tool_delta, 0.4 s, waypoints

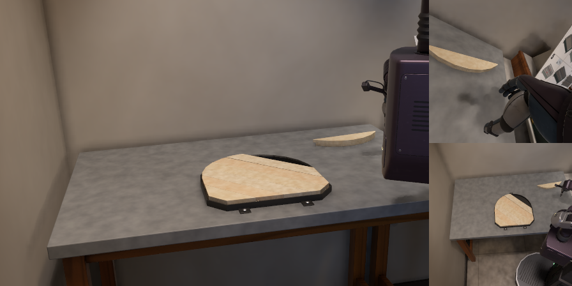R 505 434 1367, -6 99 -9, 41 10 91, 63, tips 12 1 104, 17 77 105, 3 77 105, -11 78 102, -23 79 90. Base. Camera 527, -2 32 95, 100 5 0

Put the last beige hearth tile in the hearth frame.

R587558495494501445501t500500500i500500500m500500500r500500500l500500500
